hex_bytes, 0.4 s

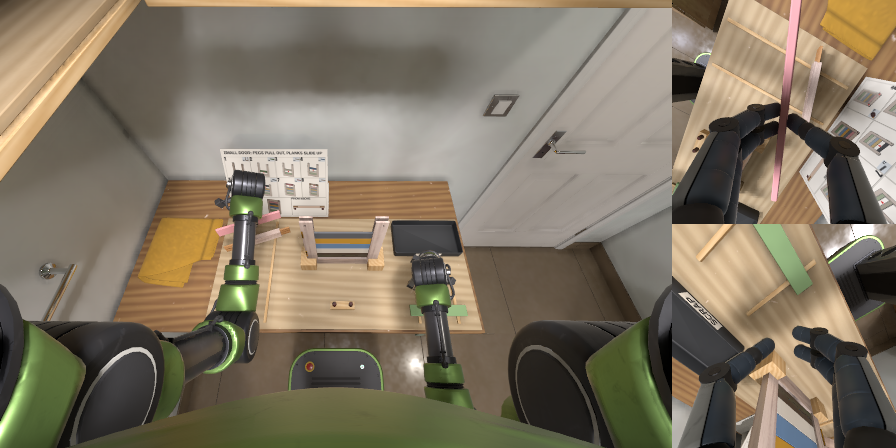R 261 854 281, 0 100 0, -51 0 -86, 20, tips 0 -19 145, 12 18 147, -12 18 146. L -282 760 443, -17 97 -16, -39 8 92, 3, tips 0 10 144, 12 -10 146, -12 -10 146. Base. Head 0 60. Camera 1042, 0 87 49, 100 0 0

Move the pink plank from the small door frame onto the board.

800800800800800800D768008008008008008008008008007A38E8DA07F580C851FFF800800800800800800800800800800800800800800
